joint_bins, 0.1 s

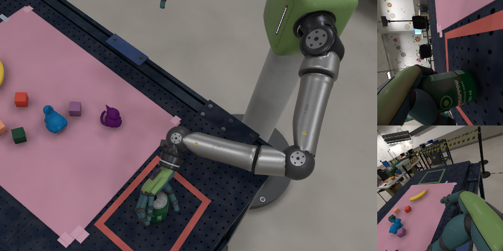R joints 50 37 -46 136 18 -92 125, 522 -82 248, 54 66 -52, 76 -64 -3, 96, tips 15 -12 123, 21 106 124, 4 106 125, -13 107 122, -28 104 102. L joints 53 66 -66 95 14 -84 34, 543 576 61, -20 75 -63, -96 -28 -2, 84, tips 15 2 125, 21 -99 125, 4 -96 125, -12 -96 122, -27 -93 108. Camera 656 1038 1390, -15 -48 -86, -99 14 10

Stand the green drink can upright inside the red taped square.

128 128 128 128 128 128 128 255 128 128 128 128 128 128 128 128 128 128 128 128 128 128 128 128 128 128 128 128 128 128 255 128 128 128 128 128 128 128 128 128 128 128 128 128 128 128
